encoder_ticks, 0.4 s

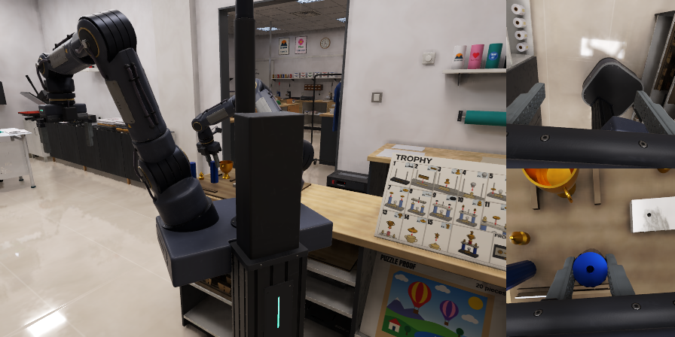R joints -10 59 15 68 -57 69 104, 617 -109 982, 18 -29 -94, -86 -52 0, 36. L joints 10 -11 -17 100 -21 81 4, 278 441 1183, 0 0 -100, 50 -86 0, 110. Torso joints 590. Base. Camera -768 320 1361, 88 -40 -27, -42 -91 0
1936,2721,2216,2818,1403,2829,3230,36,2165,1926,1850,3189,1808,2965,2095,110,590,0,0,2048

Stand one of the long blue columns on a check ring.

1933,2715,2218,2812,1408,2840,3222,26,2165,1927,1850,3189,1808,2965,2095,110,590,0,0,2048
